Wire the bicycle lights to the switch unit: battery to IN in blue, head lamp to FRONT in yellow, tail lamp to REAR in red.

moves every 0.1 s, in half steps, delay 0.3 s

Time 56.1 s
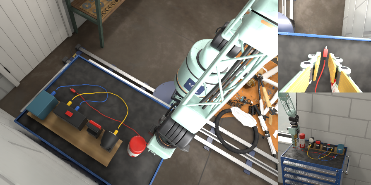C564 R542706280501600501444501417024e582523335

R500500500
R500500500499500502476
hold
hold
hold
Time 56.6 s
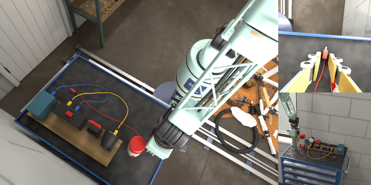C564 R542709281500600500444500417024e579525332

hold
hold
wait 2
R508474515500502500500
R511448533500508500500
R499426563500522500500
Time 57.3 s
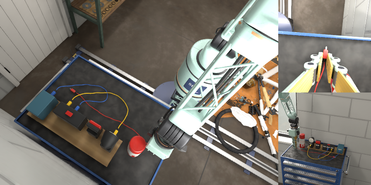C564 R542710281500600500444500417012e579525332

R476428578501540498500
R443448587503558497500
R419472584503570497500
R398490571505576497500
R389492562506578500500
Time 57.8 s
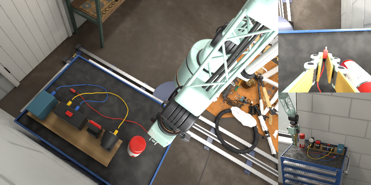C564 R541697291499600498432498427012e585516346

R383494553506578502500
R378498548505578504500
R377500537505578506500
R383506526505576506500
R389516514503568505500
